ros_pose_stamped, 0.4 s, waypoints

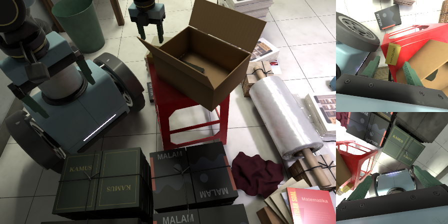R 380 -41 652, 0 0 -100, 0 -100 0, 110. L 231 329 514, 0 -1 -100, 91 42 0, 62. Camera 767 -70 979, -46 35 -82, 72 69 -11
right_pose: {position: {x: 0.3805, y: -0.0413, z: 0.6522}, orientation: {x: -1.000, y: 0.000, z: 0.000, w: 0.000}}
right_gripper: {position: 0.1100}
left_pose: {position: {x: 0.2314, y: 0.3295, z: 0.5144}, orientation: {x: 0.540, y: 0.841, z: -0.002, w: 0.003}}
left_gripper: {position: 0.0616}

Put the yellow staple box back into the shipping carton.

right_pose: {position: {x: 0.3805, y: -0.0412, z: 0.6523}, orientation: {x: -1.000, y: 0.000, z: 0.000, w: 0.000}}
left_pose: {position: {x: 0.2317, y: 0.3287, z: 0.4912}, orientation: {x: 0.539, y: 0.842, z: -0.001, w: 0.003}}
